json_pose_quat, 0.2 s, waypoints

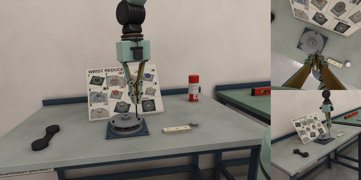R 375 -450 158, 0 0 -100, -96 -28 0, 4. Base. Camera 428 221 367, -8 -97 -25, -99 9 -6
{"arm": {"position": [0.375, -0.450, 0.158], "rotation": [0.001, -0.800, 0.600, -0.002], "gripper": 0.004}, "base": [0.000, 0.000, 0.000]}

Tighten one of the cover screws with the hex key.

{"arm": {"rotation": [0.000, -0.799, 0.601, 0.001], "gripper": 0.000}}
